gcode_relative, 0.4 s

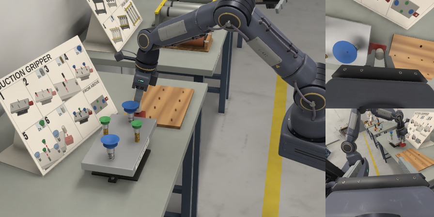R 394 -135 320, -13 95 -27, 98 8 -20, 110. L 572 360 117, 19 10 -98, 46 -89 0, 25. Camera -351 1575 951, 49 -72 -49, -82 -57 1

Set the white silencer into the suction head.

T2 G91 G1 X-0.8 Y0.3 Z-9.2 A0.0 B0.0 C0.0 S16.8
